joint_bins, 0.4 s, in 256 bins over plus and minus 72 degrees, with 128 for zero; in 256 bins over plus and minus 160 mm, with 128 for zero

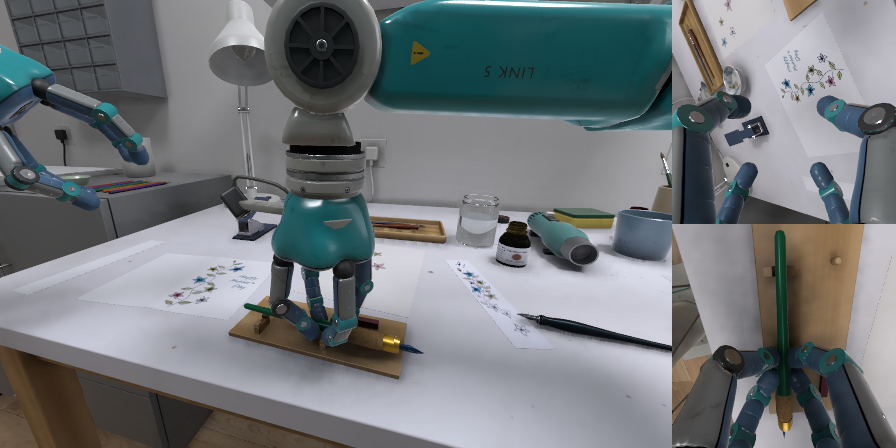R joints 85 16 -71 95 -103 91 -27, 386 43 777, 5 2 -100, 51 -86 0, 11, tips 0 -12 122, 11 0 122, 0 12 123, -12 0 122. L joints 136 98 -136 134 91 -28 61, 434 277 906, 49 -43 -76, -87 -19 -45, 70, tips 0 42 123, 42 0 123, 0 -42 123, -41 0 123. Torso joints 306. Base. Head 6 17. Camera 171 10 940, 95 10 -29, 11 -99 0

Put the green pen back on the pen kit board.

128 128 128 128 128 128 128 0 128 128 128 128 128 128 128 128 128 127 128 129 128 128 128 128 128 128 128 141 128 128 128 128 128 128 128 128 128 128 128 128 128 128 128 128 128 128
